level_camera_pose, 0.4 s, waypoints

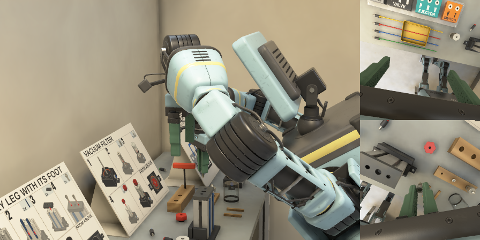R 65 494 1560, -1 100 1, -43 -1 90, 12. L 2 294 1118, 0 100 0, 27 0 96, 110. Base. Camera 679, 0 21 98, 100 2 0
R516623640499600501457499590012 L501573530500600500527500596110 B500500500

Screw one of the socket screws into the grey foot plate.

R514624617499600500430500572000
